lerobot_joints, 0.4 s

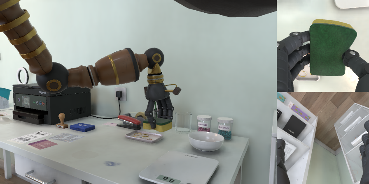R joints 53 0 61 0 -114 -90, 699 -237 245, 0 0 -100, 0 100 0, 126, tips 0 -75 145, 23 74 147, 0 74 147, -23 74 147. L joints 19 30 86 28 -99 33, 561 447 108, 11 2 -99, -81 -58 -10, 42, tips 0 36 145, 23 -23 148, 0 -23 147, -23 -23 147. Torso joints 797. Camera 320 -303 298, 21 97 -10, 98 -21 0
{"right_j1.pos": 52.8, "right_j2.pos": 0.1, "right_j3.pos": 61.3, "right_j4.pos": 0.0, "right_j5.pos": -114.1, "right_j6.pos": -90.0, "right_grip.pos": 100, "right_thumb_x.pos": 0.0, "right_thumb_y.pos": -75.3, "right_thumb_z.pos": 145.1, "right_index_x.pos": 23.0, "right_index_y.pos": 73.6, "right_index_z.pos": 146.7, "right_middle_x.pos": 0.0, "right_middle_y.pos": 73.6, "right_middle_z.pos": 146.7, "right_ring_x.pos": -23.0, "right_ring_y.pos": 73.6, "right_ring_z.pos": 146.7, "left_j1.pos": 19.0, "left_j2.pos": 29.9, "left_j3.pos": 86.0, "left_j4.pos": 28.4, "left_j5.pos": -99.4, "left_j6.pos": 33.2, "left_grip.pos": 33, "left_thumb_x.pos": 0.0, "left_thumb_y.pos": 36.3, "left_thumb_z.pos": 145.2, "left_index_x.pos": 23.0, "left_index_y.pos": -23.2, "left_index_z.pos": 147.5, "left_middle_x.pos": 0.0, "left_middle_y.pos": -23.3, "left_middle_z.pos": 146.8, "left_ring_x.pos": -23.0, "left_ring_y.pos": -23.1, "left_ring_z.pos": 147.4, "t1.pos": 796.6}

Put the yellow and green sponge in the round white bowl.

{"right_j1.pos": 52.9, "right_j2.pos": 0.0, "right_j3.pos": 61.1, "right_j4.pos": 0.0, "right_j5.pos": -114.0, "right_j6.pos": -90.0, "right_grip.pos": 100, "right_thumb_x.pos": 0.0, "right_thumb_y.pos": -75.3, "right_thumb_z.pos": 145.1, "right_index_x.pos": 23.0, "right_index_y.pos": 73.6, "right_index_z.pos": 146.8, "right_middle_x.pos": 0.0, "right_middle_y.pos": 73.6, "right_middle_z.pos": 146.8, "right_ring_x.pos": -23.0, "right_ring_y.pos": 73.6, "right_ring_z.pos": 146.8, "left_j1.pos": 35.5, "left_j2.pos": 20.1, "left_j3.pos": 65.5, "left_j4.pos": 15.7, "left_j5.pos": -93.1, "left_j6.pos": 26.8, "left_grip.pos": 21, "left_thumb_x.pos": 0.0, "left_thumb_y.pos": 29.2, "left_thumb_z.pos": 145.0, "left_index_x.pos": 23.0, "left_index_y.pos": -19.9, "left_index_z.pos": 147.0, "left_middle_x.pos": 0.0, "left_middle_y.pos": -19.2, "left_middle_z.pos": 146.0, "left_ring_x.pos": -23.0, "left_ring_y.pos": -20.3, "left_ring_z.pos": 146.7, "t1.pos": 796.6}
